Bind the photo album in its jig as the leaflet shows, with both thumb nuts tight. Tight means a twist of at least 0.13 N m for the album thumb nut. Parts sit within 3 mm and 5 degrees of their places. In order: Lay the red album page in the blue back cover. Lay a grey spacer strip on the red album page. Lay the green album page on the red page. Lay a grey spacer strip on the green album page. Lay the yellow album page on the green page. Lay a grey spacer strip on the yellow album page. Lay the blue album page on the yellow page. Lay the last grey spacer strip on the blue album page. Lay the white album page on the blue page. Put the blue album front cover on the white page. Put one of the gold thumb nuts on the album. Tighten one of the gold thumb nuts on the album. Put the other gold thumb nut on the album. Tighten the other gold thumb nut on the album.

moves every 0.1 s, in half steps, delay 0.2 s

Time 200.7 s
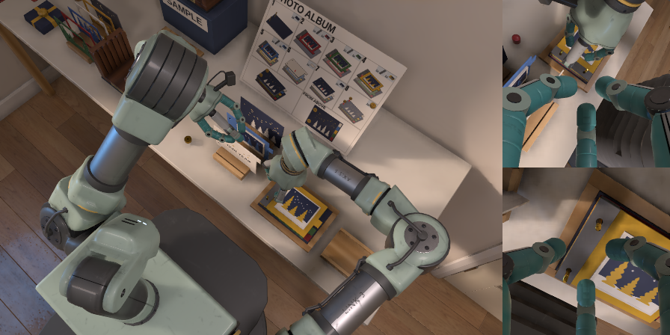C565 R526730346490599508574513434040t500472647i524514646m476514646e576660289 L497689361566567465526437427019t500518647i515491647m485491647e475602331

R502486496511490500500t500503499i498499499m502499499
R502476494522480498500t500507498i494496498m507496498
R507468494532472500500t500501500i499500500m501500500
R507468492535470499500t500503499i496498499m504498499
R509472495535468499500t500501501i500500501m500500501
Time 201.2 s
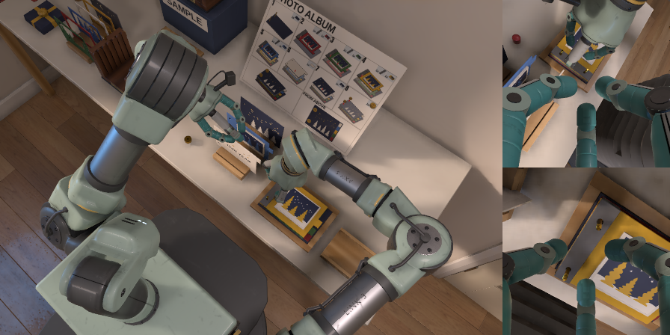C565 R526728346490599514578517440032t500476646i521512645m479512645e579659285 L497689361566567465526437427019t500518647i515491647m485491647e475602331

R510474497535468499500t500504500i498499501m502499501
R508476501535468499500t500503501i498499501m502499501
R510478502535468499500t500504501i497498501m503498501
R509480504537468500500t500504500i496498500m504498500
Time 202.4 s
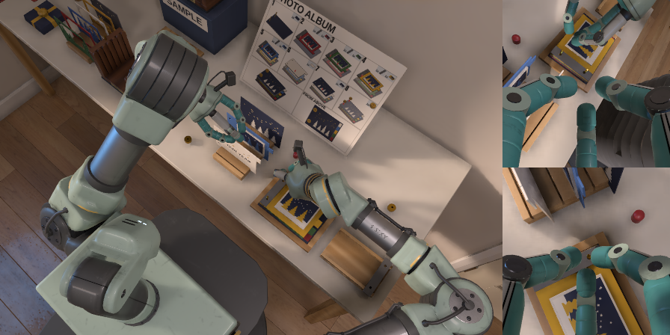C565 R531719350470576558594533504010t500487646i512507646m489507646e592670260 L497689361566567465526437427019t500518647i515491647m485491647e475602331

R507498516535468499500
R504500517535468499500
R501500518535468499500
R499502519537470500500
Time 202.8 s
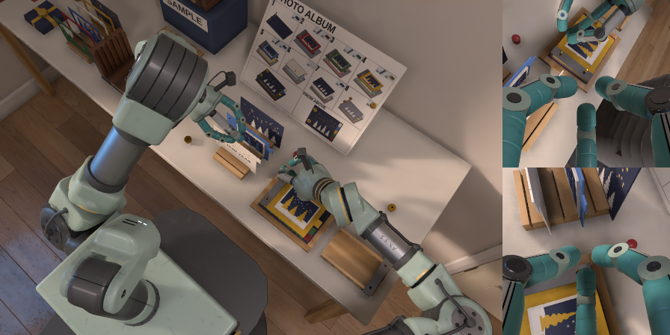C565 R532719353459564565591530528013t500485647i513507646m488507647e593677255 L497689361566567465526437427019t500518647i515491647m485491647e475602331

R499504519537470500500
R498506521537470500500
R496506520537468500500
R493506523537468500500
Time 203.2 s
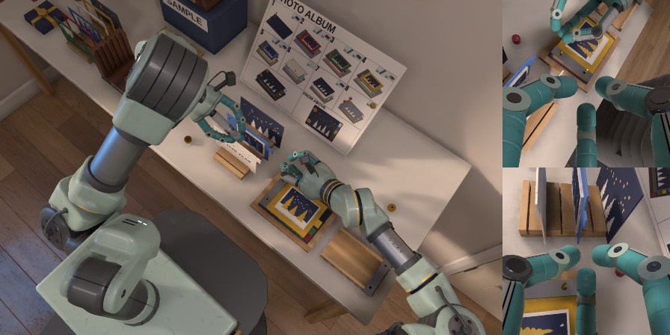C565 R532719356447551568585522549013t500485647i513507646m488507647e593684252 L497689361566567465526437427019t500518647i515491647m485491647e475602331

R489508521537468500500
R487510521538468498500
R485510520535470499500
R484510519529478499500
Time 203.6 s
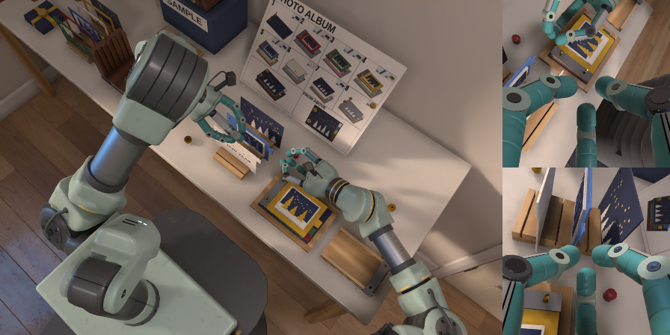C565 R531720360435537567574511566013t500485647i513507646m488507647e590698254 L498689361566567465526437427019t500518647i515491647m485491647e475602331

R479508520517486501500
R484504513509494499500
hold
R495498502
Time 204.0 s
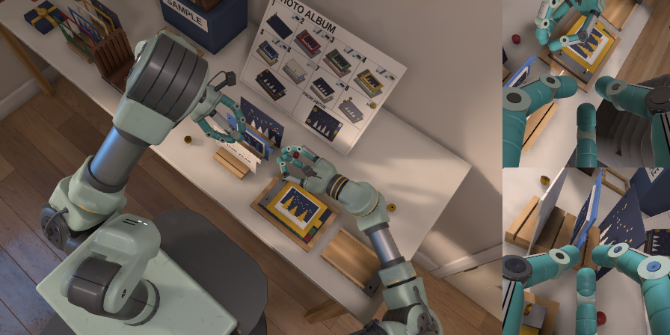C565 R528722363427528563566501575013t500485647i513507646m488507647e586707257 L498689361566567465526437427019t500518647i515491647m485491647e475602331

hold
hold
hold
hold
hold
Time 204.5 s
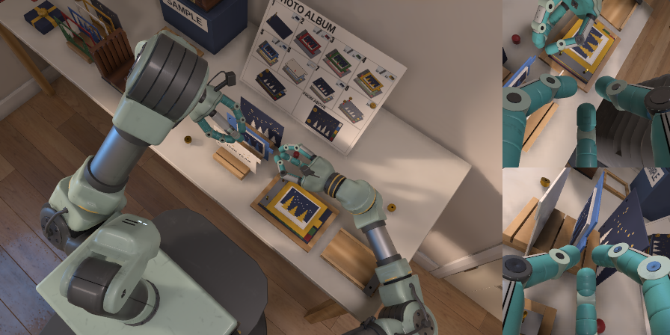C565 R528722364427527563565500576013t500485647i513507646m488507647e585707258 L497689361566567465526437427019t500518647i515491647m485491647e475602331

hold
R496496498
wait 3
R496498500
R492500503
R488502508
R487502510
R487502510
R488502508
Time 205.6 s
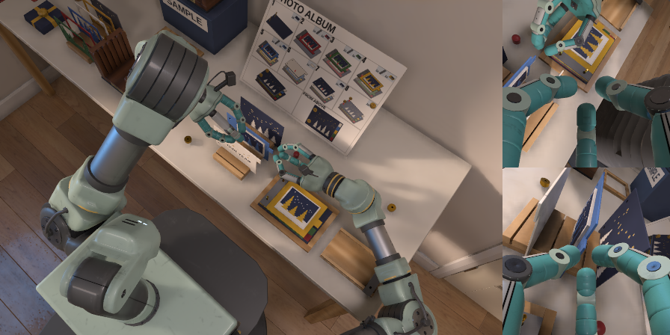C565 R527722364427527563565500576013t500485647i513507646m488507647e585707259 L497689361566567465526437427019t500518647i515491647m485491647e475602331

R488502508
R486502507
R486502507
R486502507
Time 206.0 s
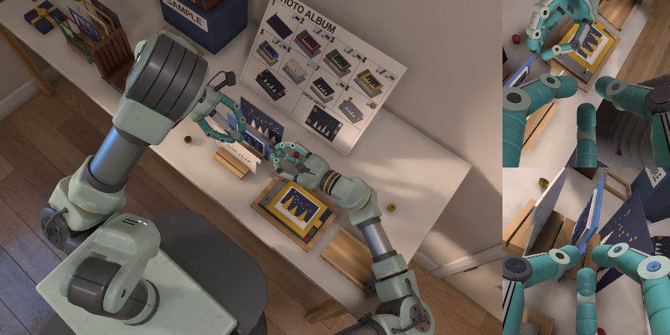C565 R525723366427527563565500576013t500485647i513507646m488507647e584708261 L497689361566567465526437427019t500518647i515491647m485491647e475602331

R487502510
R487502510
R487502510
R486502507
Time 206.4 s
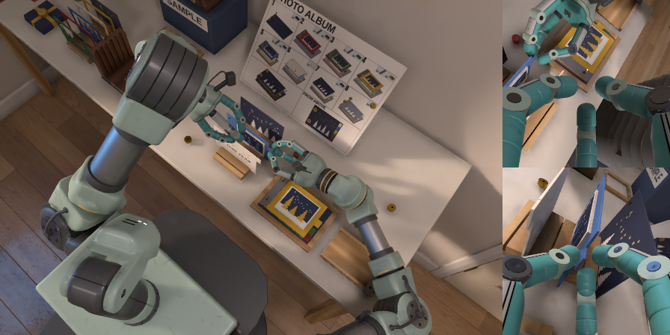C565 R523724368427527563565500576013t500485647i513507646m488507647e583708263 L497689361566567465526437427019t500518647i515491647m485491647e475602331

R489502506
R489500506
R489500506
R489500506
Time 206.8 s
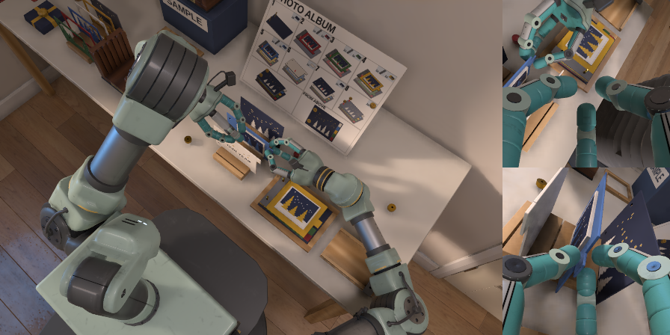C565 R521725369427527563565500576013t500485647i513507646m488507647e582709264 L497689361566567465526437427019t500518647i515491647m485491647e475602331

R490500504
R491500505
R491500505
hold
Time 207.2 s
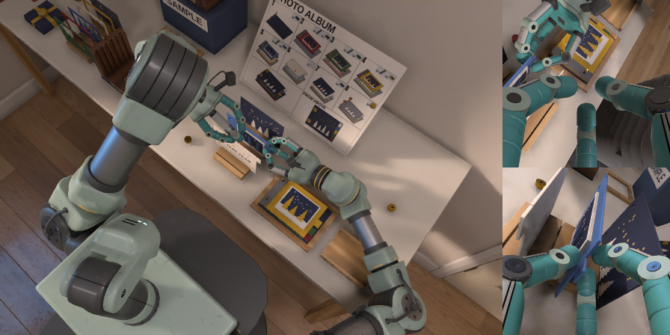C565 R520725370427527563565500576013t500485647i513507646m488507647e582709265 L497689361566567465526437427019t500518647i515491647m485491647e475602331

hold
hold
Rt500502500i499500500m501499500
Rt500505500i496498500m504497500
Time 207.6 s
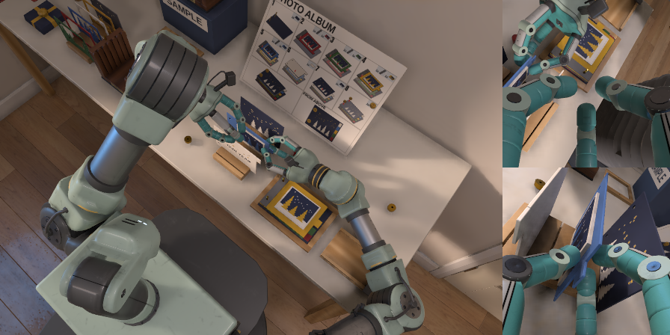C565 R519726371427527563565500576013t500485647i513507646m488507647e581709266 L497689361566567465526437427019t500518647i515491647m485491647e475602331

Rt500505500
Rt500505500i496498500m505497500
Rt500500499i495497500m505497500
Rt500500499i497498500m506497499
Rt500509495i490494494m511493493
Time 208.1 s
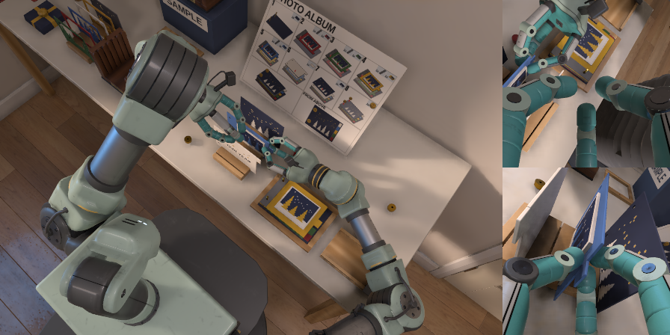C565 R519725371427527563565500576006t500489647i509506647m491506648e581709266 L497689361566567465526437427019t500518647i515491647m485491647e475602331

Rt500522488i478487481m524486480
Rt500531479i467481467m533480466
Rt500531478i467481466m534480465
hold
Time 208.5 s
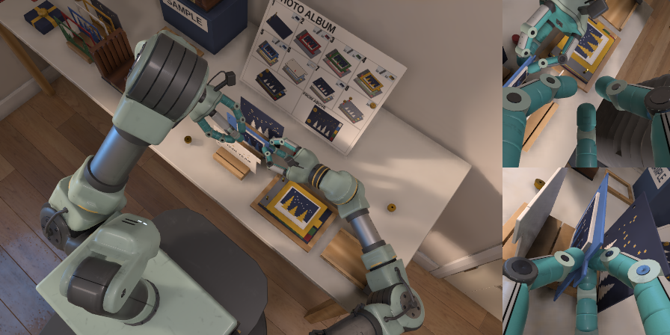C565 R519725371427527563565500576000t500491646i506504645m495504646e581709266 L497689361566567465526437427019t500518647i515491647m485491647e475602331

hold
R505494493
R512490487
R521482480
R525476476e515480478
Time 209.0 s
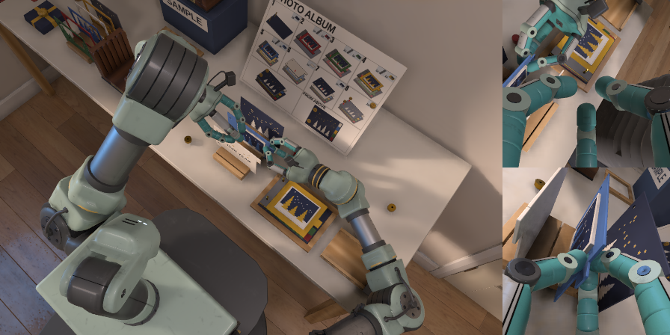C565 R520725371427527563565500576000t500493645i505504645m495505646e582709265 L497689361566567465526437427019t500518647i515491647m485491647e475602331

R523464475
R521452476
R517442479
R519440480
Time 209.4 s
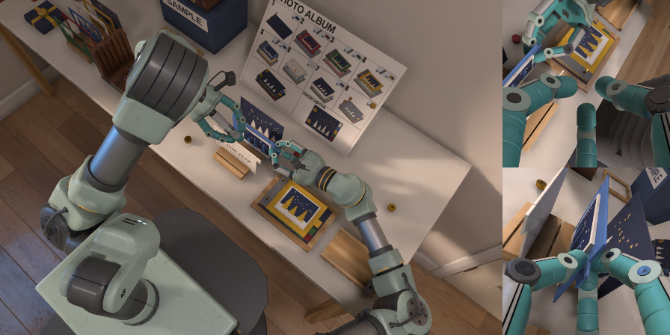C565 R524721367427527563565500576000t500493645i505504645m495505646e585705262 L497689361566567465526437427019t500518647i515491647m485491647e475602332

R523444475
R533454468
R545470460
R557484450
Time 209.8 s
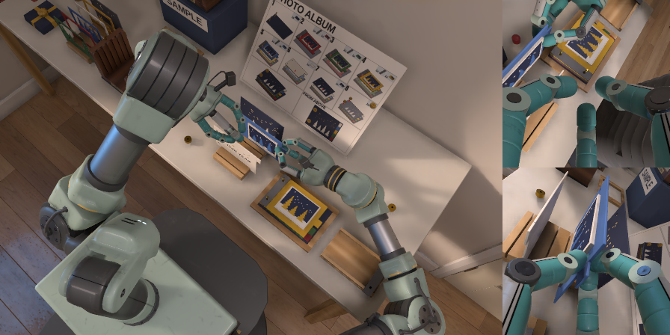C565 R528713364427527563566500576000t500493645i505504645m496505646e588700258 L497689361566567465526437427019t500518647i515491647m485491647e475602332

R567494441
R572498434
R576498432
R573496433
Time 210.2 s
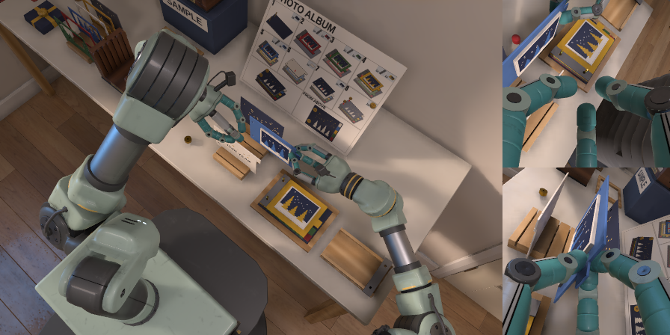C565 R537710356427527563566500576000t500493645i505504645m496505646e590699248 L497689361566567465526437427019t500518647i515491647m485491647e475602332

R562498439
R549496449497500501500e501506455
R534498460488500508500
R521500470478502517500
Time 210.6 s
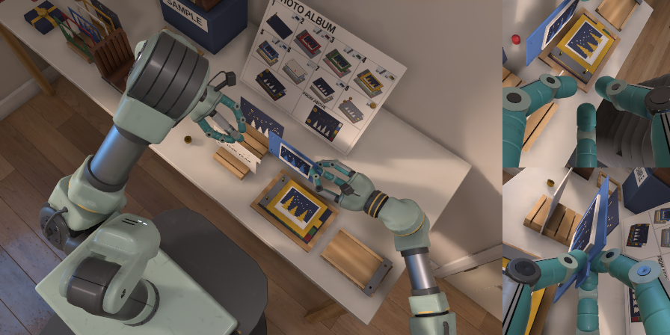C565 R549710345427527563566500575000t500493645i505504645m496505646e592699237 L498689360566567465526437427019t500518647i515491647m485491647e475602332

R512500475469502524500
R509502478464504529500
R507504477463504528500
R505504478463504528500
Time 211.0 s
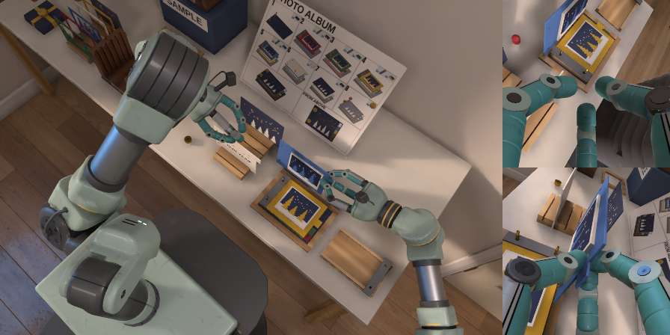C565 R553711340425528560566515574000t500493645i505504645m496505646e592698234 L498689361566567465526437427019t500518647i515491647m485491647e475602332

R503506482463504528500
R502506484463504528500
R500508485463504528500
R500508485463504528500
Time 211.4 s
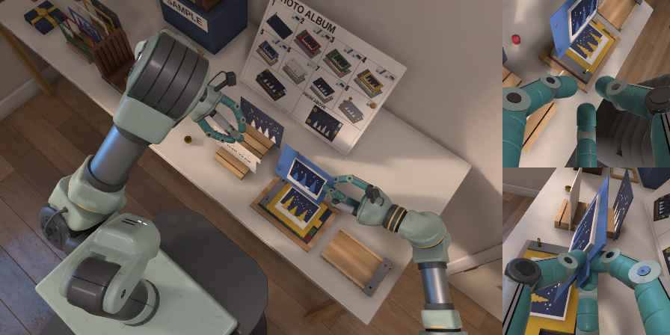C565 R554712336422528556563540567000t500493645i505505645m496505646e592697233 L498689360566567465526437427019t500518647i515491647m485491647e475602332

R500510485463504526500
R499512487463504528500
R498510488463504528500
R496512490463504528500
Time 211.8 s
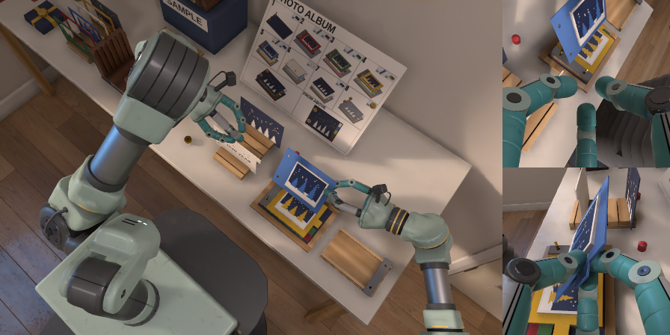C565 R555714334419527552556562554000t500493645i505505645m496505646e592697233 L498689361566567465526437427019t500518647i515491647m485491647e475602332

R496512490466502525500
R496514490469502524500
R495516491469504522500
R495518491469504522500
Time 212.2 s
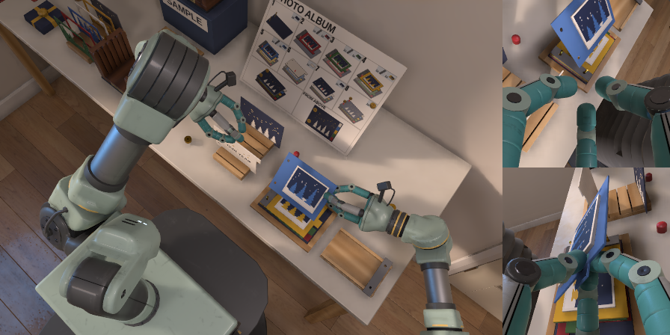C565 R555716332416525549546580539000t500493645i505505645m496505646e592698234 L498689361566567465526437427019t500518647i515491647m485491647e475602332

R493520491469504522500
R493520491469504522500e499504508
R493520491471504523500
R492520493471504523500
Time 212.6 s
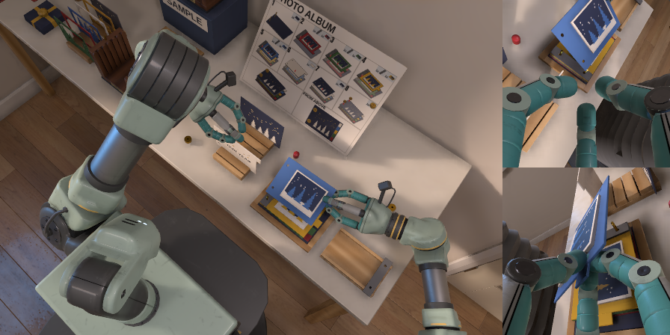C565 R554719331414522546536591523000t500493645i505505645m496505646e592699234 L498689361566567465526437427019t500518647i515491647m485491647e475602332

R494520493470504525500
R494520493469502524500
R494516493469502522500
R493512495472502521500
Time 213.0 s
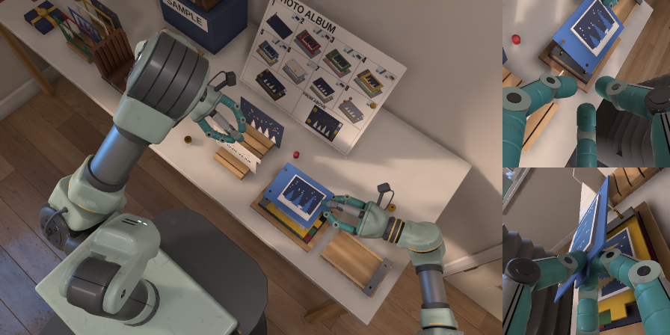C565 R554723329412518545524597506000t500493645i505505645m496505646e591700235 L498689361566567465526437427019t500518647i515491647m485491647e475602332

R493510495478502517500
R495506496485502511500
hold
hold
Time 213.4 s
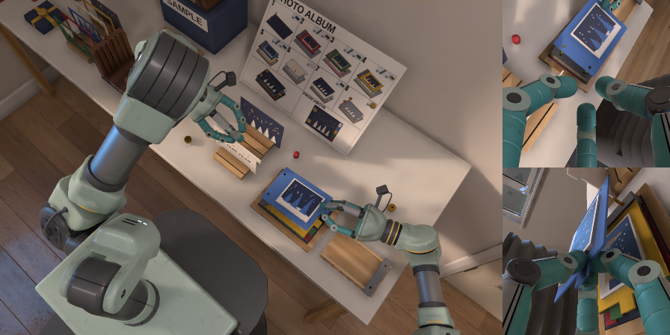C565 R553725328411515543512599491000t500493645i505505645m496505646e591701236 L498689361566567465526437427019t500518647i515491647m485491647e475602332

hold
R496498500500500500500
hold
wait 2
R498498499
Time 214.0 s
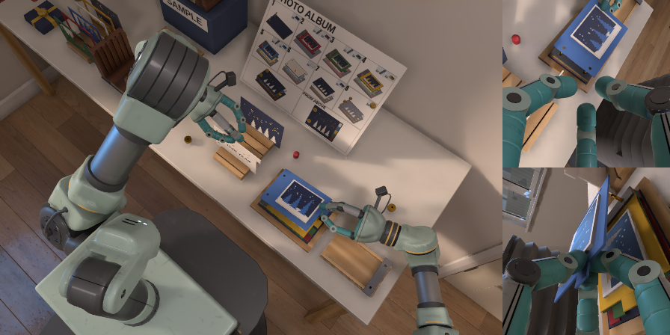C565 R553726328411515543511599489000t500493645i505505645m496505646e591702235 L498689361566567465526437427019t500518647i515491647m485491647e475602332

R498500499
R498506499499500502500
R497510501
R499512502500500504500
R500512500
R498508499
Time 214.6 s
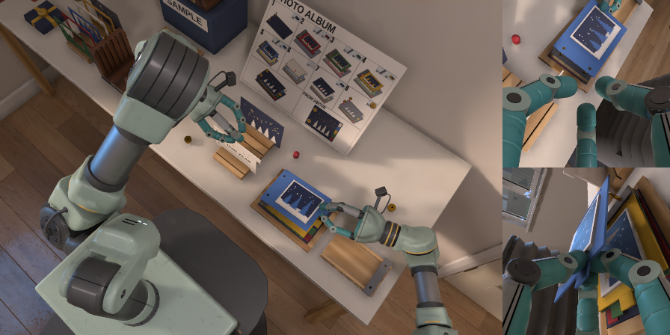C565 R553727328411514543510599489000t500493645i505505645m496505646e590703236 L498689361566567465526437427019t500518647i515491647m485491647e475602332

R498506499
hold
hold
hold
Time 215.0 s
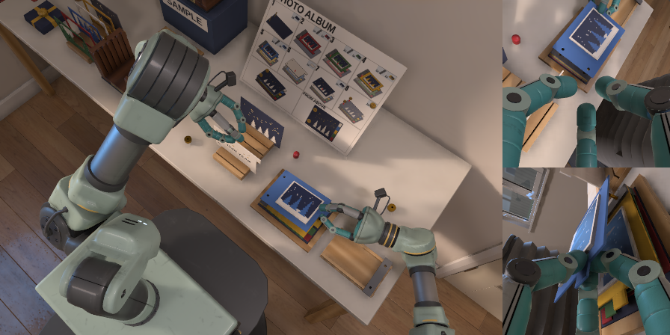C565 R553729328411513543509599489000t500493645i505505645m496505646e590704237 L498689361566567465526437427019t500518647i515491647m485491647e475602332

hold
R496500498
R496504500
R496508500499500502500
R496510500
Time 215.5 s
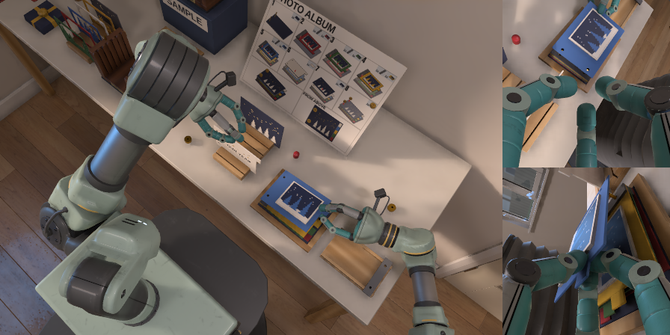C565 R553730328411513543509599489000t500493645i505505645m496505646e590704237 L498689361566567465526437427019t500518647i515491647m485491647e475602332

R496510498
R496510498
R498508499
R498504499499500497500
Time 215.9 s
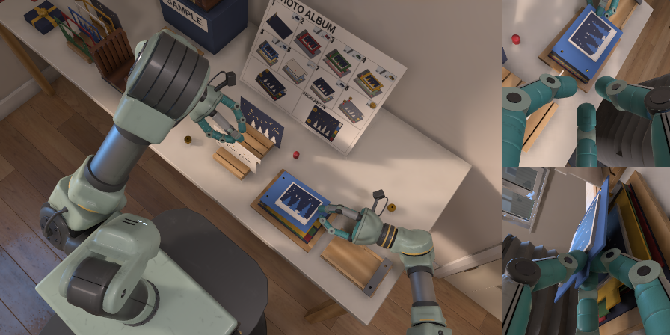C565 R553732328411512543508599489000t500493645i505505645m496505646e589705237 L498689361566567465526437427019t500518647i515491647m485491647e475602332

R497502501496500494500
R496500500
R496500500496500494500
hold
